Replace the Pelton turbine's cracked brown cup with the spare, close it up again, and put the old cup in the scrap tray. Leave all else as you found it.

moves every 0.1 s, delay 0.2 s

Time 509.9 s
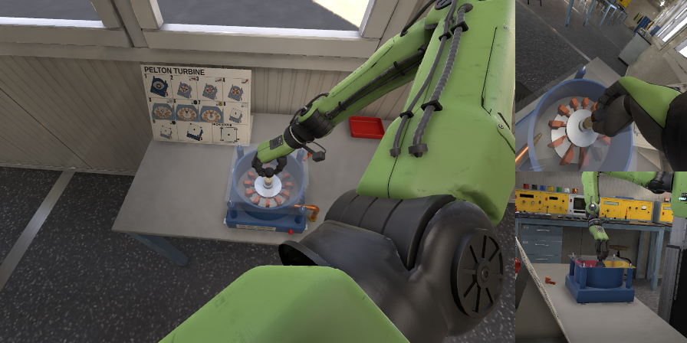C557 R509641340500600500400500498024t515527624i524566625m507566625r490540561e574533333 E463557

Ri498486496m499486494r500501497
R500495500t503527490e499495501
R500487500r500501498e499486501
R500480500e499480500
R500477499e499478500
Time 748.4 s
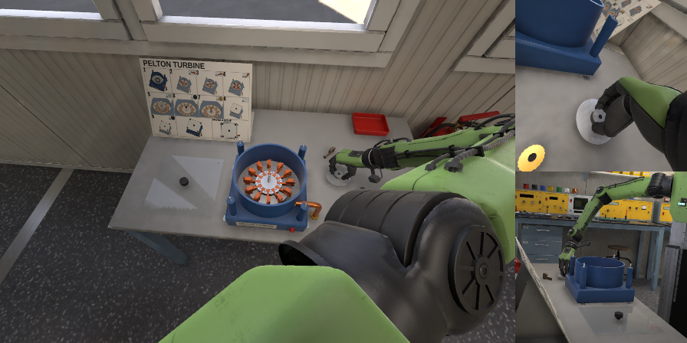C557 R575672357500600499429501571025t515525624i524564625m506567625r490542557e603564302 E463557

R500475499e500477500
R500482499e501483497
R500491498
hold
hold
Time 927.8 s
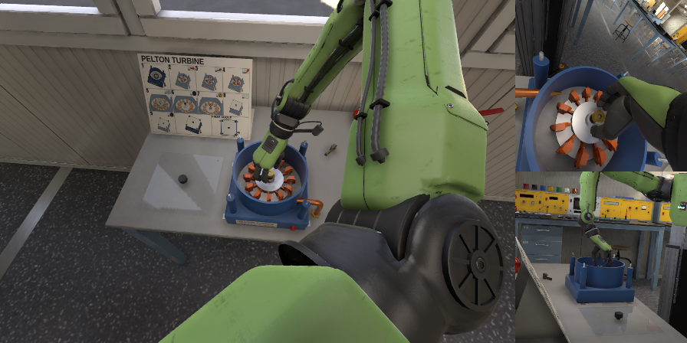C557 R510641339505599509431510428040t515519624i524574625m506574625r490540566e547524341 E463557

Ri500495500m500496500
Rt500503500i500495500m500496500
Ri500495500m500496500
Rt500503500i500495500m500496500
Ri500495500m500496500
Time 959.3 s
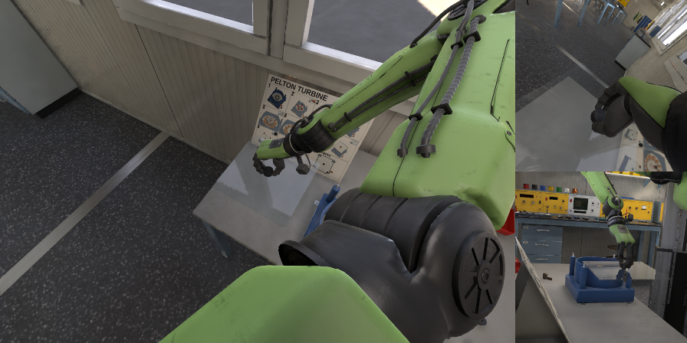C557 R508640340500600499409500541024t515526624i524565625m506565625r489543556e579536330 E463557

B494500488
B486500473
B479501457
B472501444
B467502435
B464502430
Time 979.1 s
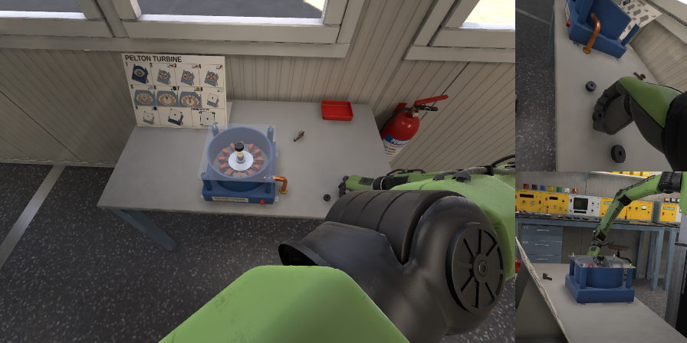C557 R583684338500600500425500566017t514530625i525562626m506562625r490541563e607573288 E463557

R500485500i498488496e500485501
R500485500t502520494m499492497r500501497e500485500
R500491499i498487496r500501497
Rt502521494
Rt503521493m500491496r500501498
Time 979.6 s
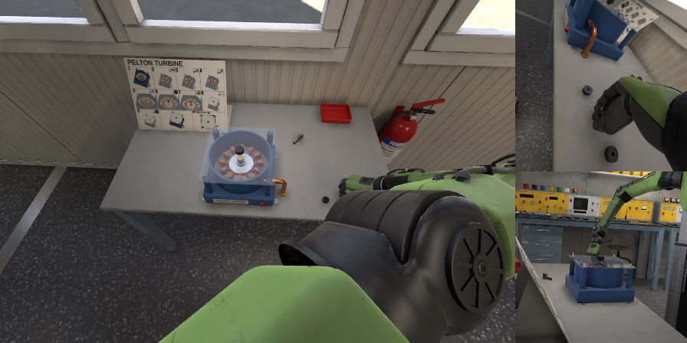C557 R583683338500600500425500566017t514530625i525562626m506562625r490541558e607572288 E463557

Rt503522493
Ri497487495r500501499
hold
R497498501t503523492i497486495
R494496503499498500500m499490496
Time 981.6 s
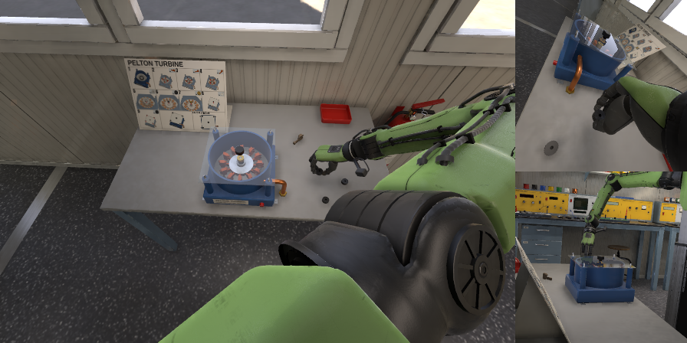C557 R553664358497600500413498550016t514530625i525561626m505561625r490543556e598557312 E463557

R480485511502498501500
R481485510502498501500
R481485510502498501500
R480485509502498501500t504524492i496485495
R480485508502498501500
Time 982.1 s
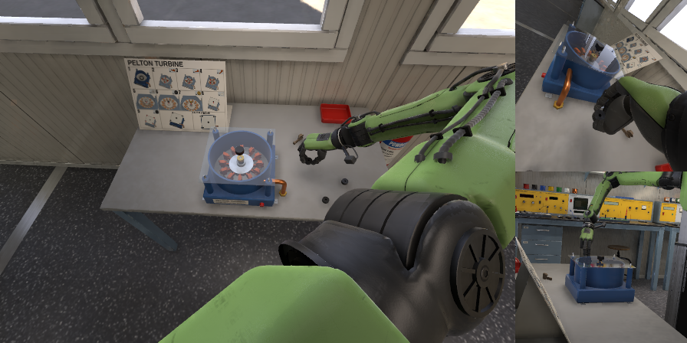C557 R543656364495600503411494546016t514530625i525561626m505561625r490543556e595552317 E463557

R481486506502498501500
R482486505502498501500
R482486504502498501500
R482486504502498501500
R482486503502498501500
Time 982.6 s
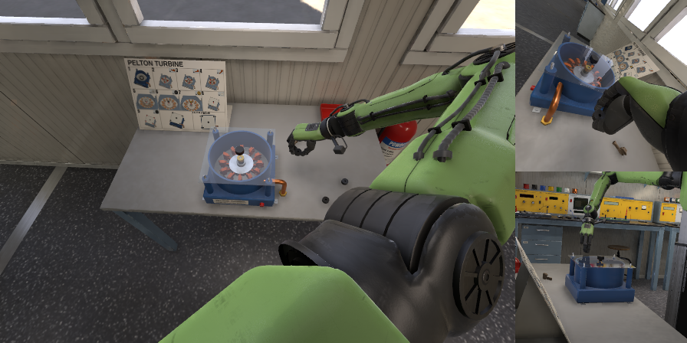C557 R533649367494600506410492543017t515530625i524562626m505561625r490543556e591548321 E463557

R481487501502497500500
R481488498501497500500
R481489496501498500500
R482490493500498500500
R482491492500497500500t502524491m501491496
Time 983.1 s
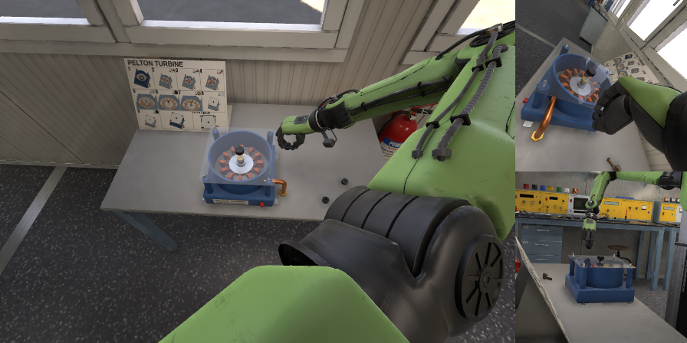C557 R523642367493599509408490538017t516530625i524562626m505561625r490543556e588543324 E463557

R484493489500497499500
R485495487500497499500
R487497485499497499500
R489499484499497499500
R491500483499497499500
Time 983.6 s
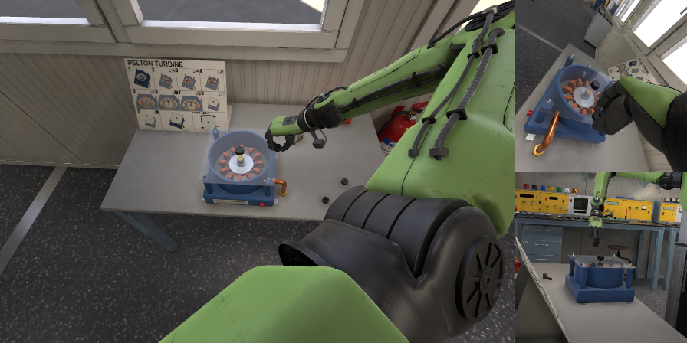C557 R515639362494600508406492534017t515530625i524562626m507561625r490543556e584538327 E463557

R492501483498497499500t501524492m499492496
R493501483498497499500
R494502484498498498500
R495502484498498498500
R496503484498498499500
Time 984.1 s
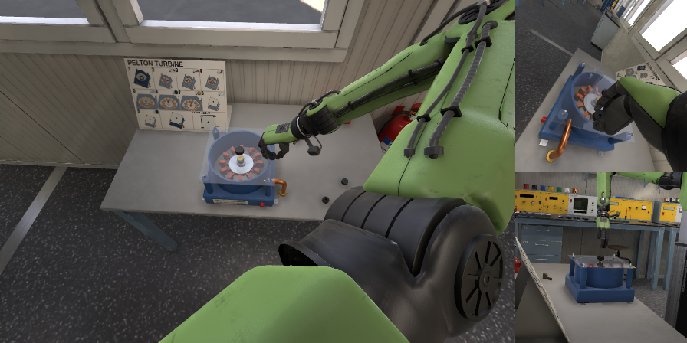C557 R511639353496600505404495529017t514530625i524562626m506561625r490543556e581537329 E463557

R497503484498498499500
R497502485498498499500
R497502485498498498500
R497502486
R498501488499498499500
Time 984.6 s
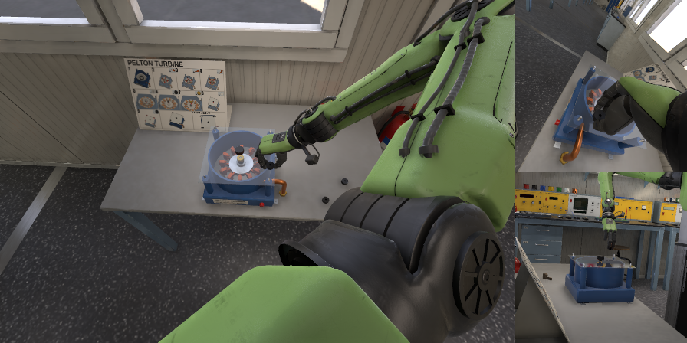C557 R509641344499600501403498526017t514530625i524561626m506561625r490543556e579536330 E463557

R499501490
R499501493499499499500
R499501495
hold
hold
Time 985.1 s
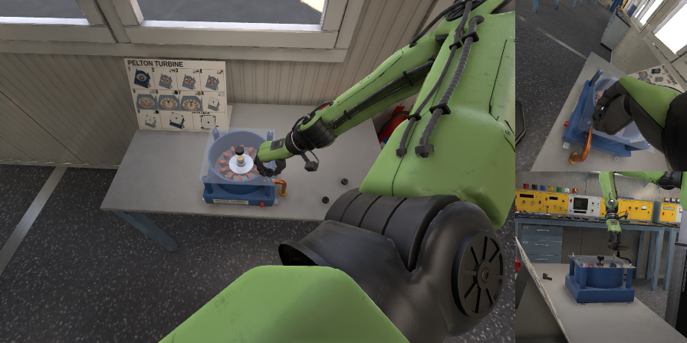C557 R509642340500600500403500524017t514530625i524561626m506561625r490543556e578535331 E463557

Rt504523492
hold
R500500500
R500504500e501504500
R500510500e501510500
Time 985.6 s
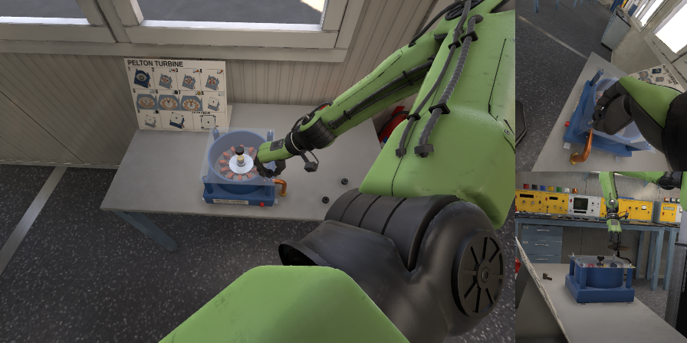C557 R509642339500600500403500524017t515530625i524562626m506561625r490543556e578536331 E463557

R500513500e500513500
R500510500
hold
hold
hold
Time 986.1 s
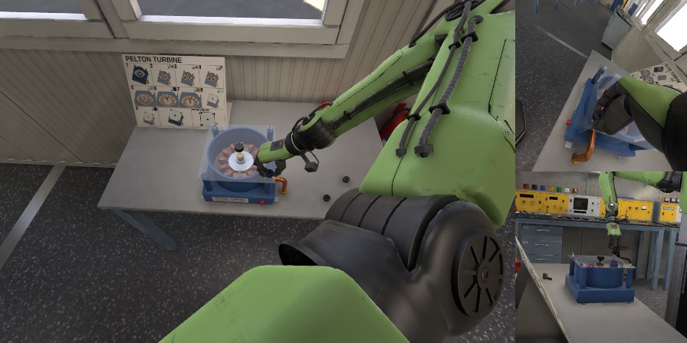C557 R509642339500600500403500524017t515530625i524562626m506561625r490543556e578536330 E463557

hold
hold
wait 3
R500499501
hold
hold
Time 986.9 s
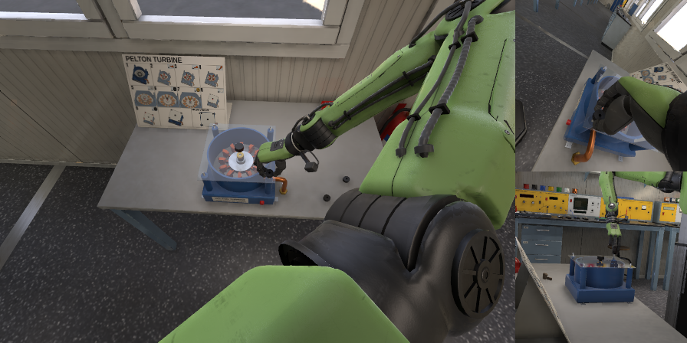C557 R509642340500600500403500524017t515530625i524562626m506561625r490543556e579536331 E463557

hold
R499502500
R499505500
R500506500
hold
Rt502523492i497484494m500492497
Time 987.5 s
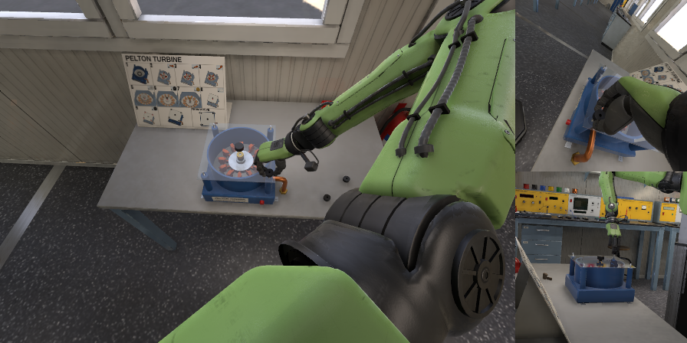C557 R509641340500600500403500524017t515530625i524561626m506561625r490543556e578536331 E463557

R500500500
hold
hold
R500502500
R500504500e500505500
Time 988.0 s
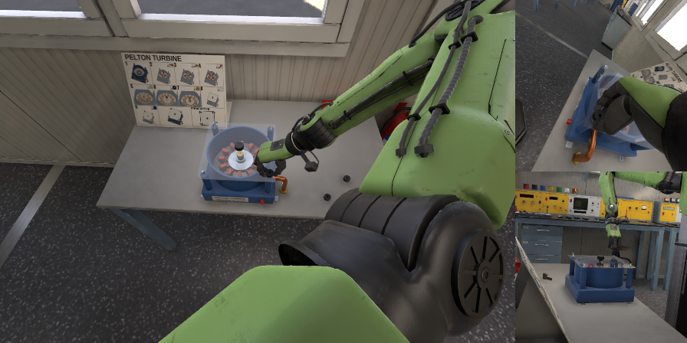C557 R509642340500600500403500524017t514530625i524561626m506561625r490543556e579536331 E463557

R500506500e500506500
hold
R499502501
hold
hold
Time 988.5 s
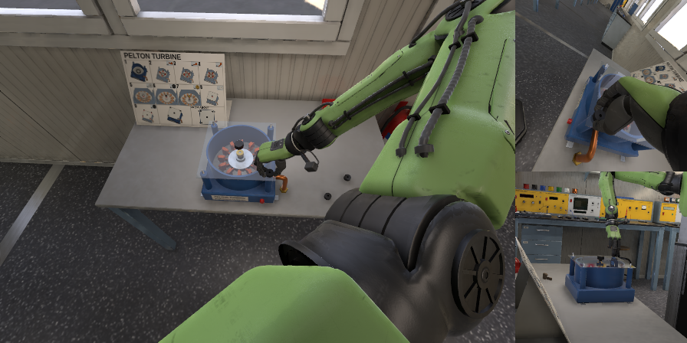C557 R509641340500600500403500524017t514529625i524561626m506561625r490543556e578536331 E463557

hold
R501501500501505500500
R501500500501510500500
R500500500500514500500
R500499501499515500500
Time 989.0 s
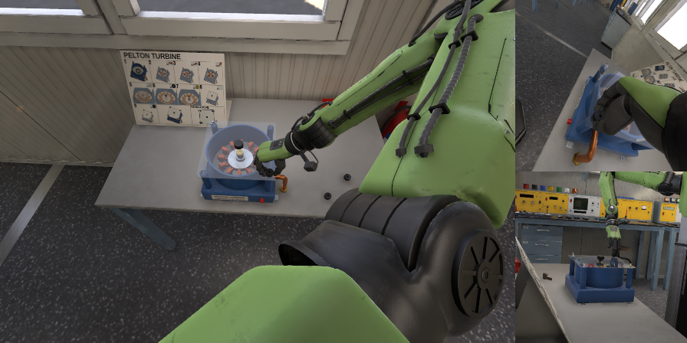C557 R509641340500600501404500528017t514529625i524560626m506561625r490543556e580536330 E463557

R500499501497516500500
R501499501496517500500
R500498501496517499500t505524492
R500498501496517498500
R499499500497517496500
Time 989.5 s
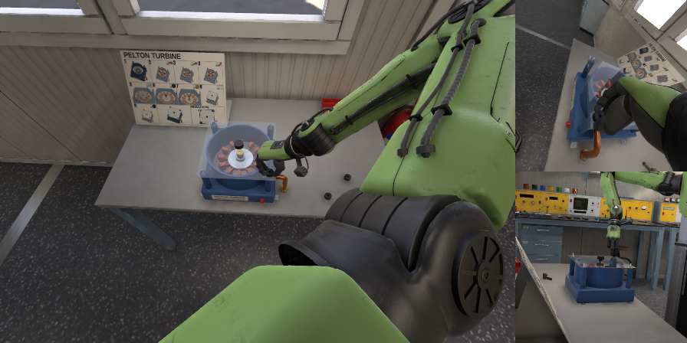C557 R509641340500600496416502554017t513529625i524560626m506561625r490543556e579536331 E463557

R498499500498517495500
R498499500500517495500
R498499499502516496500
R498499499503515498500
R498500499503515499500
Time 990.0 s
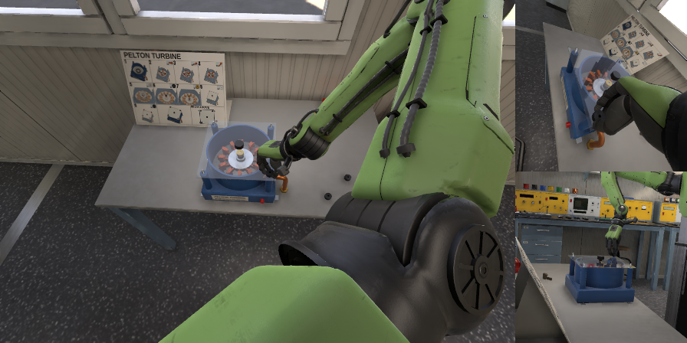C557 R509641340505600492437509577017t515529625i524561626m506561625r490543556e562529338 E463557

R499500499504514500500
R499501499504512501500
R499501499502508501500
hold
hold
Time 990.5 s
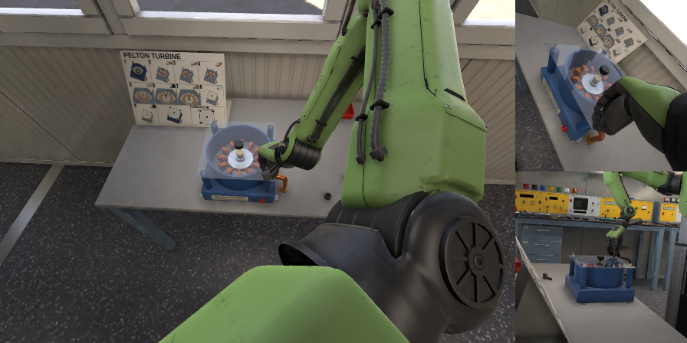C557 R508641340503600497458504591017t514529625i524560626m506561625r490543556e547528342 E463557

Rt504519495i497489496m500494498
Rt501506499i499496499m500498500
Rt500499500i500501500m500501500
Rt500498500i501502500m500502500
Rt500498500i500503500m500504500
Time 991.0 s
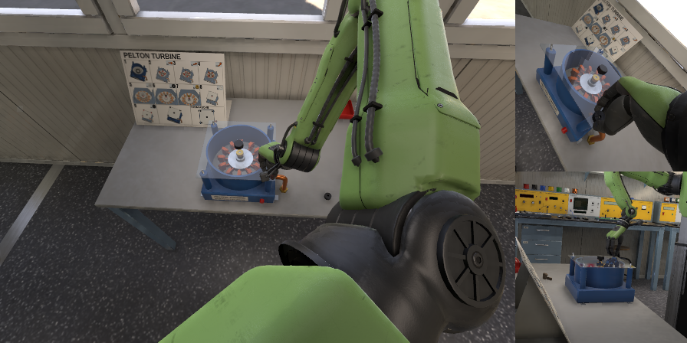C557 R508641340503600497459504591020t513527625i524561626m506562625r490543556e546528342 E463557

Rt500497500i500504500m500504500
Rt501491499i500513500m500511500r500498504
Rt502493500i500511500r500497506
Rt502496500r500498508
Rt501500500
Rr500500504
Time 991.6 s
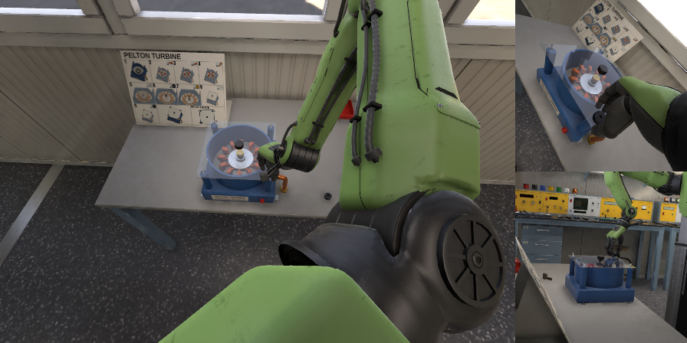C557 R508641340503600497459504591040t514519625i524574626m506573625r490540560e546528342 E463557

hold
R500500500500499500500
R500499500499495499500
R500499500498490498500
R500499500497487499500
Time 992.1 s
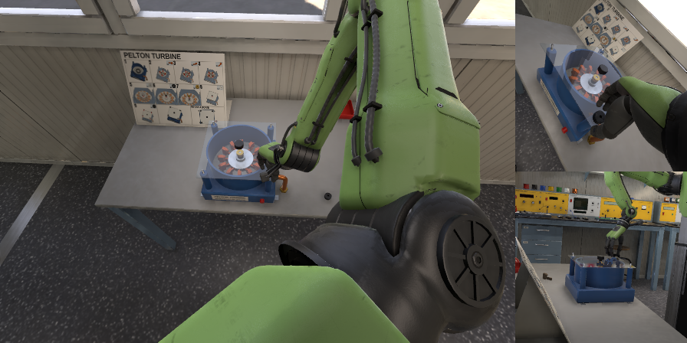C557 R508641340504600497458505591040t515519625i524575626m506574625r490540565e548528342 E463557

R500499501496485500500
R501500501496485502500
R501500501497485503500
R501500500499484504500
R501499499501483505500
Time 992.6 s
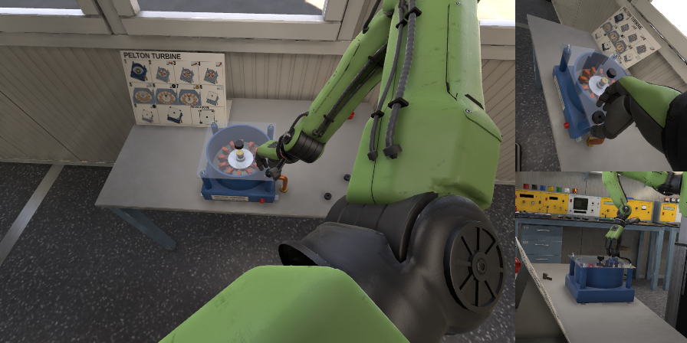C557 R509641340505600492437509577040t515519625i524575626m506574625r490540565e565529337 E463557

R501500499503483505500
R500500499504483504500
R500501499504483502500
R499501499504482500500
R499501500504482499500
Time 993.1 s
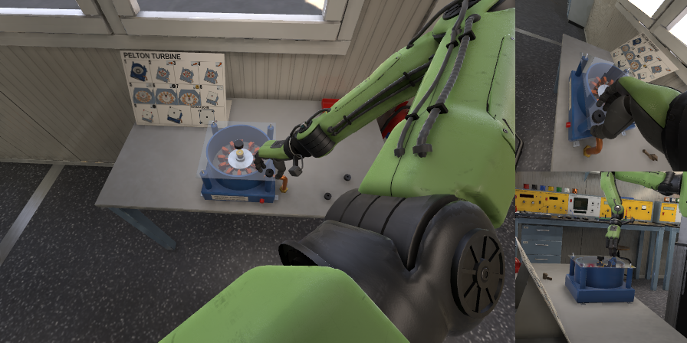C557 R509641340500600496416502554040t515519625i524575626m506574625r490540565e580537330 E463557

R499501500502482500500
R500501500500482500500
R500501500498481501500
R500499500499481500500
R500498500500482499500
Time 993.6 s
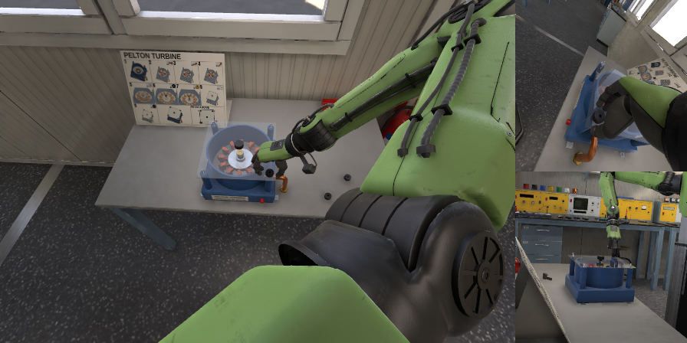C557 R509641340500600500403500523040t515519625i524575626m506574625r490540565e578535331 E463557

R500498499501482498500
R500499499502482498500
R500499499503482498500
R500499499503482498500
R499500499503482497500
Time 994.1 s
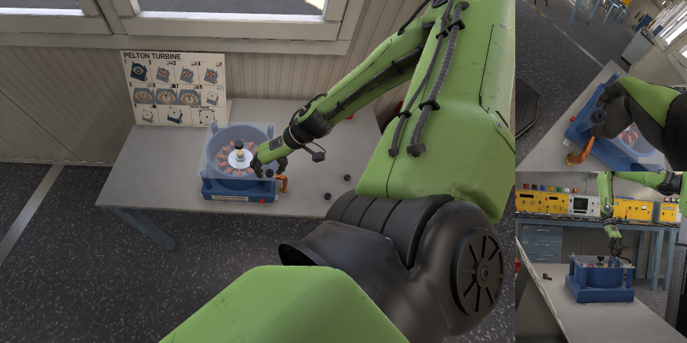C557 R509641339502600502401502489040t515519625i524575626m506574625r490540565e570531335 E463557

R499500499503483497500
R499500500502483497500
R500499500501483497500
R500499499501484498500
R500500500501485498500
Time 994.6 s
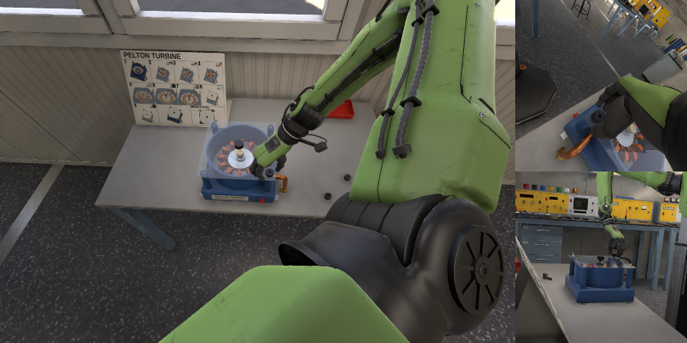C557 R509641339505600508408507461040t515519625i524575626m506574625r490540565e562527338 E463557

R500500500500485498500
R499500500499485498500
R499500500499486499500
R500500500499488499500
R500500500500493500500
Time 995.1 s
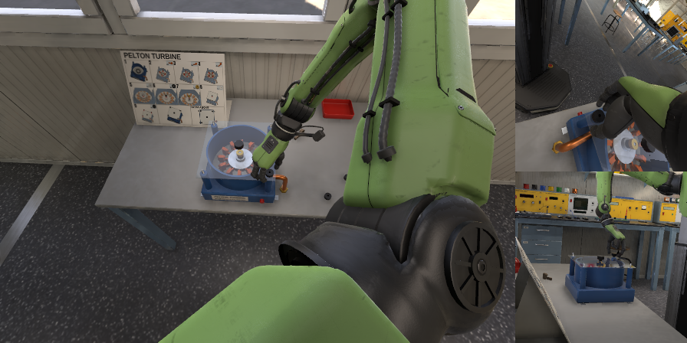C557 R510641339506599510425511435040t515519625i524575626m506574625r490540565e549524341 E463557

R500500499500497500500
hold
Rt500505500i499493500m500496500
Rt500506500m500495500
Rt500506500i500493500m500495500
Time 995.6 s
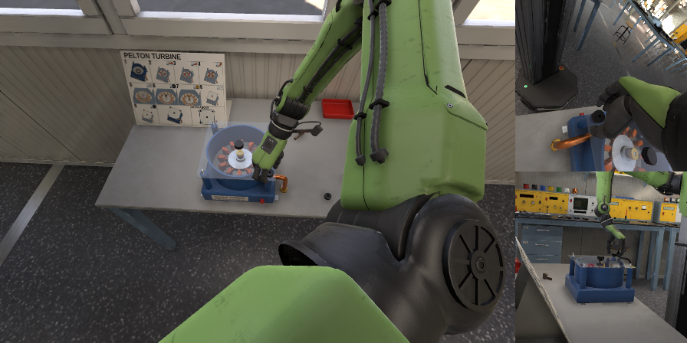C557 R510641339505599510432511428040t515519625i524574626m506574625r490540565e546524341 E463557

Rt500505500i500493500m500495500
Rt500505500i500493500m500495500
Rt500505500i500492499m500495500
Rt500505500i500498499m500495500
R500500501t500500499m500495500
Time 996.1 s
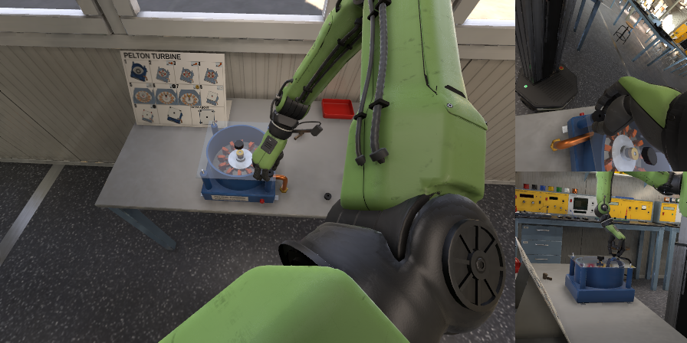C557 R510641339505599510431511428022t515528625i524564626m506566625r490540565e546524341 E463557

R500500501500501500500t500500499m500495500
R500500500500506500500t500508498i499494498m500498498
R500500500501511501500t501516496i498490497m500495497r500501498
R500500500501513502500t502523493i498487496m500491495r500500497
R500500500500514502500t503523493i498487496m500490496r500500497
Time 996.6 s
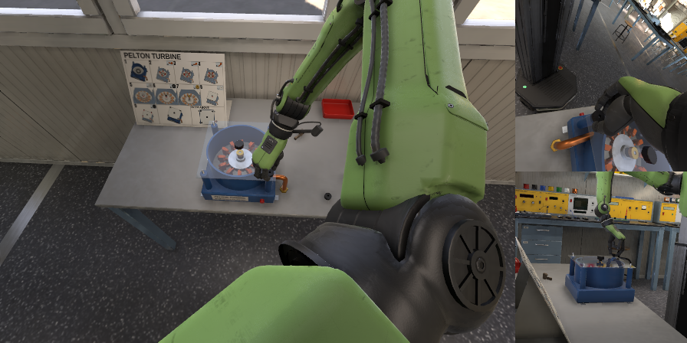C557 R510641339506599510427511432019t515529624i524563626m506563625r490540565e550524341 E463557

R500500500500515501500i498487496r500500497
R499500500500516501500r500500497
R500499500499516502500
R500499500498516503500r500501497
R500500501498517503500
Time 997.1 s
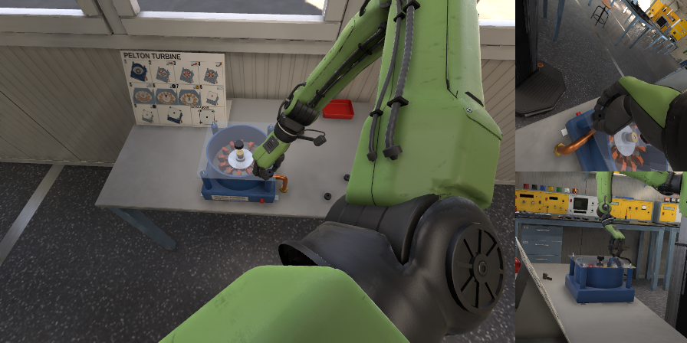C557 R510641339506599509412509454017t514530624i525562625m506562625r490540560e560526338 E463557

R500500500498518502500
R500500500498518502500t504522493r500501498
R500500501498517503500
R500501501497518503500
R500502501497518503500t505522492m499490495r500501499
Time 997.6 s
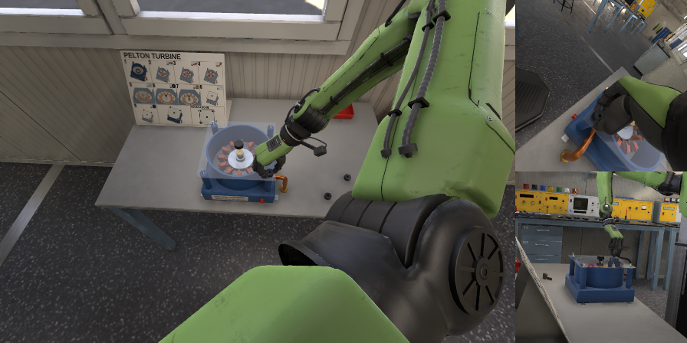C557 R509641339503600503401504484017t514530624i525562626m506562625r490542557e570531335 E463557

R499502501498518502500
R499502500499519501500
R499502500500519500500
R499501500501519500500
R500500499501518500500m500493497
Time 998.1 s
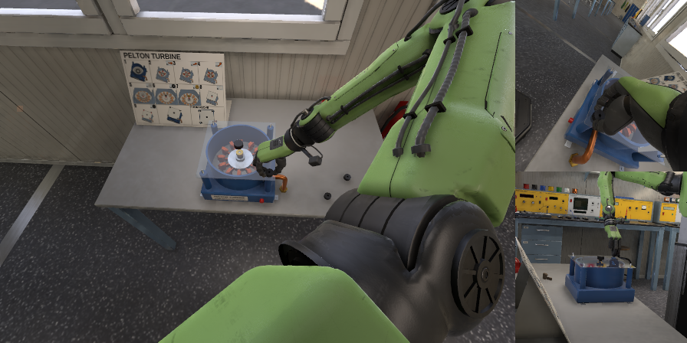C557 R508641340500600499402500518017t515530624i525561625m505561624r490543556e577535331 E463557

R500500500499518500500
R500499500497518500500
R500499500496518500500
R500499501496518499500
R499499501496518497500
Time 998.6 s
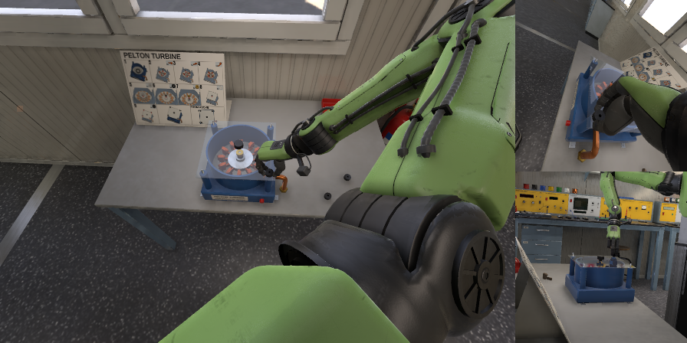C557 R509641340500600497413501549017t515529624i524561625m505561624r490543556e579536330 E463557

R498499501497517496500
R497499500499516495500
R498499499500516496500
R497499499502516497500
R497498499503515498500
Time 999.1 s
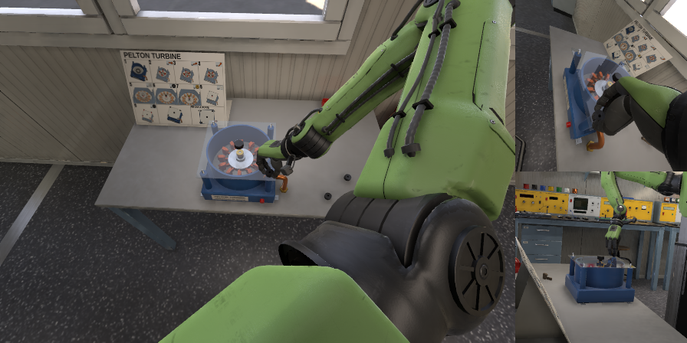C557 R509641340504600492433509573017t515529624i525561626m505561624r490543556e565530337 E463557

R498499499504514499500
R498500499504514500500
R498500499504512501500
R499500499502507501500
R499500500501503500500
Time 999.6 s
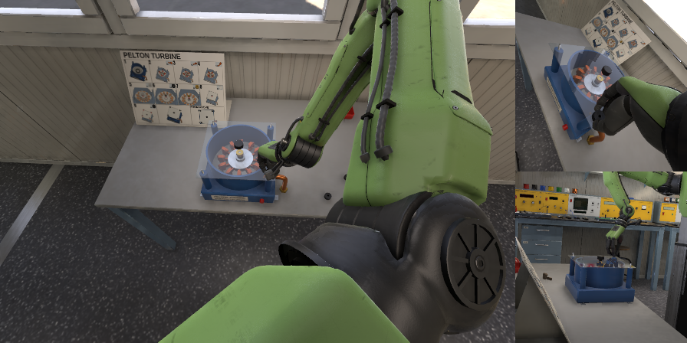C557 R508641340504600496455505589017t515529624i524561625m505561624r490543556e548527342 E463557

hold
hold
Rt503518495i498491497m500494498
Rt501506499i499497499m500498499
Rt500499500i500501500m500501500
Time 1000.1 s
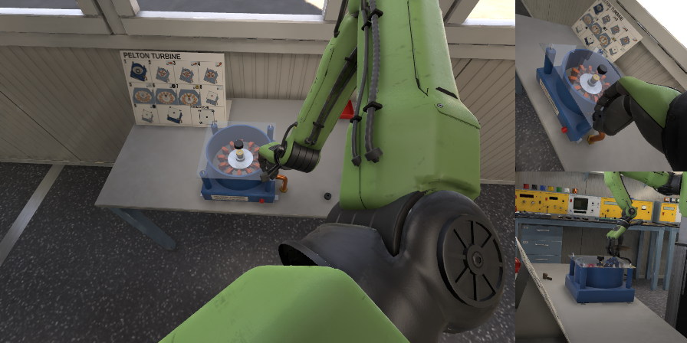C557 R508641340503600497459504591017t514529624i524561625m505561625r490543556e546528342 E463557

Rt500498500i500502500m500502500
Rt501498500i500504500m500503500
Rt501497500i500505500m500504500
Rt501491499i500511500m500510500r500498504
Rt501493500r500497506
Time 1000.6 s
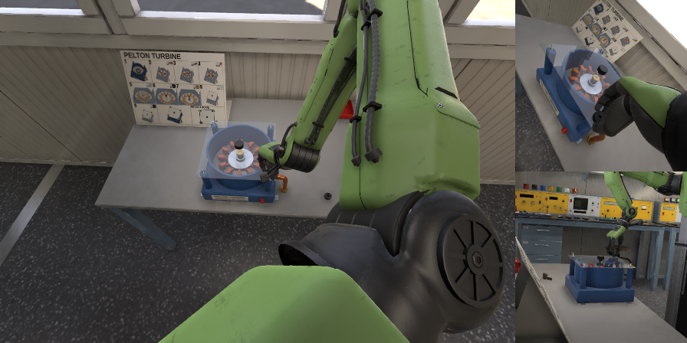C557 R508641340503600497459504591025t514525625i524565626m505565625r490543556e546528343 E463557

Rt500496500m501506501r500497507
Rr500499506
R500500500500499500500i499500500m501501500
R500499500498495499500
R500499500497490499500r500500501
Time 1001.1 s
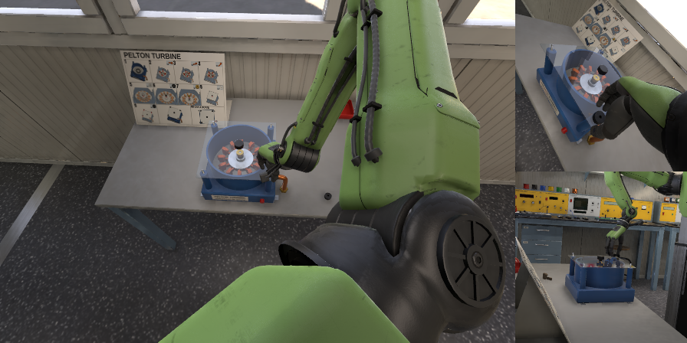C557 R508641340503600497458504591040t515519624i524574626m506574626r490540565e547528342 E463557

R500499500496487499500
R500500500496486500500
R500500501497485501500
R501500501498484502500
R501499500499484504500
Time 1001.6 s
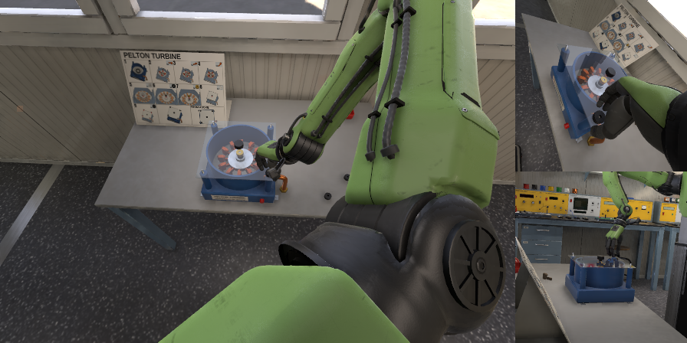C557 R508641340505600492439509579040t515519624i523574625m507574625r490540566e560528339 E463557

R501499499500484505500
R501500499502483505500
R501501499504483504500
R500501500505482502500
R499501500504482500500
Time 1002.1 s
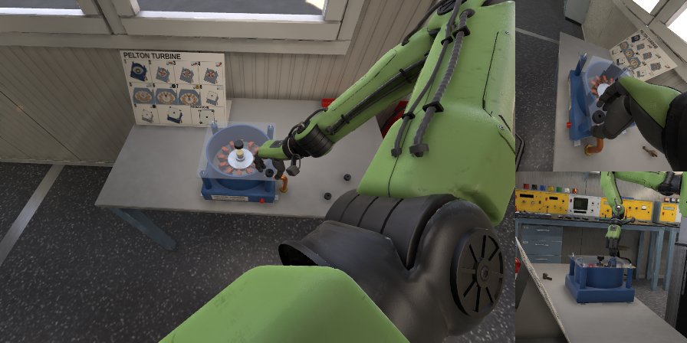C557 R509641340500600495418503557040t515519624i523574625m507574625r490540566e578536331 E463557

R499501500503482500500
R499501500502482500500
R500501500500482500500
R501500500498482500500
R500499500499482500500
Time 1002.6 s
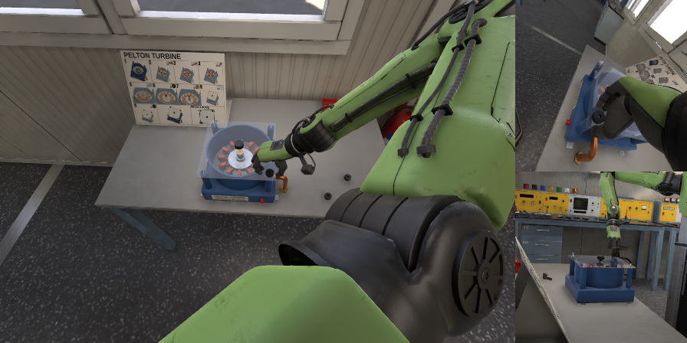C557 R509641340500600501404500530040t515519624i523574625m507574625r490540566e580537330 E463557

R500498499500481500500
R500499499502481499500
R500499499503482498500
R500499499503482497500
R499499499503482497500
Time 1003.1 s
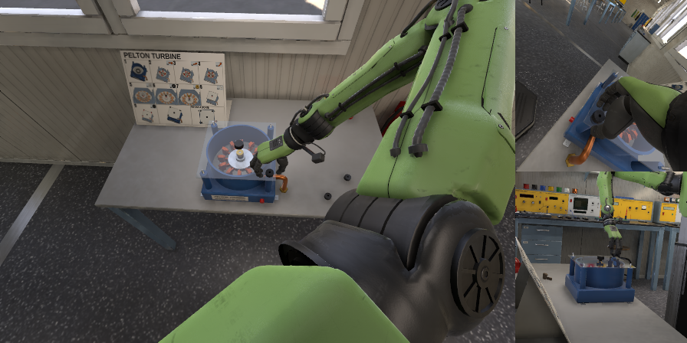C557 R509641339501600502400501493040t515519624i523574625m507574625r490540566e572532334 E463557

R499499500502483497500
R500500499502483497500
R500500499502483497500
R500500500502483498500
R499499500501484498500
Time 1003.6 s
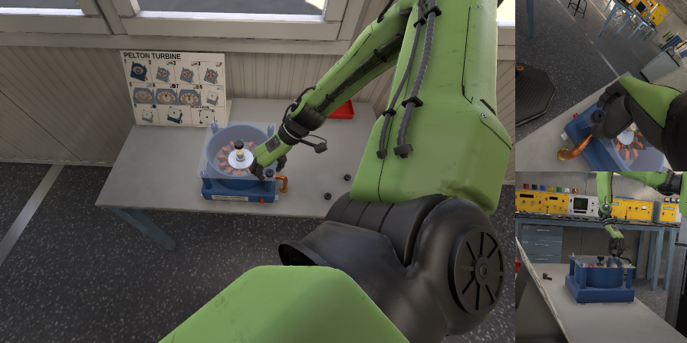C557 R510641339505600507408508461040t515519624i523574625m507574625r490540566e561527338 E463557

R500500500500484498500
R500500500500485498500
R499500500500486498500
R499500499500486499500
R500500499499487499500
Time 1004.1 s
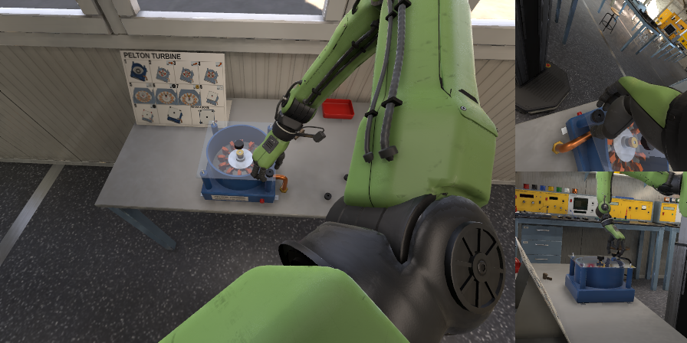C557 R510641339506599510421511439040t515519624i523574625m507574625r490540566e553525340 E463557

hold
hold
R500500500500500500500
Rt500506500i500495500m500495500
hold
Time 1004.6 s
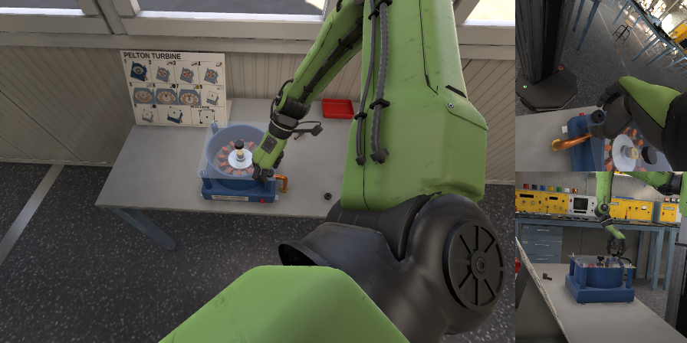C557 R510641339505599510431511428040t515519624i523574625m507574625r490540566e547524341 E463557

Rt500505500i500495500
Rt500505500i500495500m500495500
Rt500504500i500495500
Rt500505500i500494500m500495500
Rt500505500i500494500m500495500
